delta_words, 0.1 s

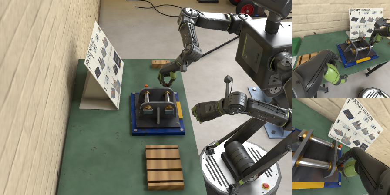R 135 1104 1529, -1 100 1, -96 -1 29, 2, tips 14 38 124, 24 51 125, 5 59 125, -10 43 56, -22 42 51. L 271 1053 1264, 3 81 58, 100 -7 5, 29, tips 15 -16 124, 15 -77 125, 7 -43 74, -10 -40 66, -21 -39 60. Base. Camera 2072, 2 61 79, 100 -3 0

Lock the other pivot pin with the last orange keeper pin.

R down 2 close 2t499513495i499498499m500488494r500500500l500500500 L right 0 close 1t500500500i500500500m500500500r500500500l500500500 B500500500
